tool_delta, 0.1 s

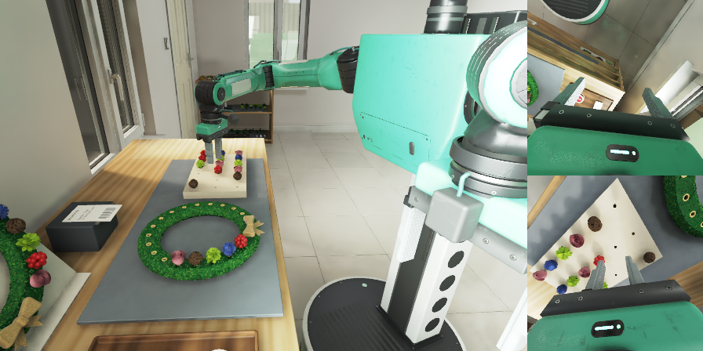R -160 370 917, 0 100 -1, -42 0 -91, 39. L 193 232 226, 0 100 0, 35 0 -94, 110. Base. Camera 485, 0 43 90, 100 -1 0

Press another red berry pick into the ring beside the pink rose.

R484465514500500502500 L500500500 B500500500
